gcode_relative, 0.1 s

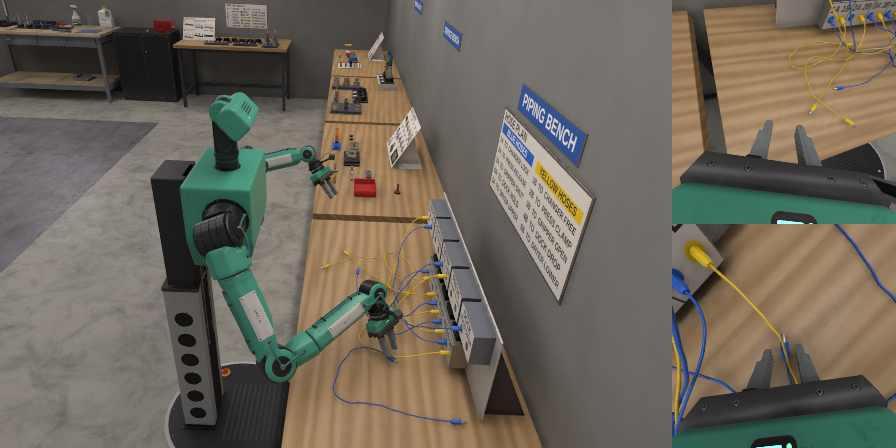R 589 -218 42, 33 -27 -91, -62 -78 0, 33. L 382 554 217, 56 -27 -79, -44 -90 0, 33. Base. Camera 387 -1402 1184, 1 87 -50, 100 1 3

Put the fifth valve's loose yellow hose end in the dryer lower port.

T1 G91 G1 X-0.7 Y0.1 Z-7.9 A0.0 B0.1 C-0.3 S33.0
